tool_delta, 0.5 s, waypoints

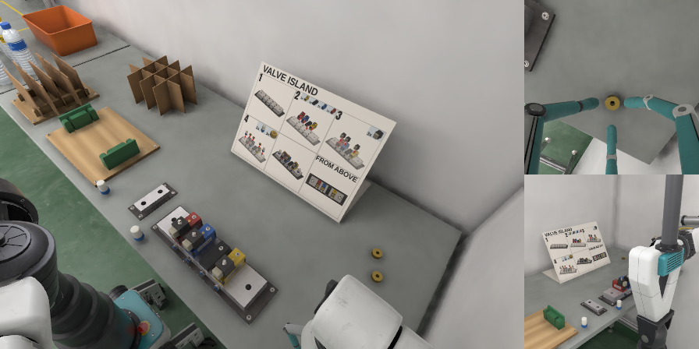R 111 650 98, 0 100 0, 75 0 -66, 42, tips 0 -27 199, 24 14 200, -23 14 200. Base. Camera 696, 2 75 66, 100 -2 0

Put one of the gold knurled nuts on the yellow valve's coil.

R501499510500500500501t500500500i500500500m500500500 B500500500
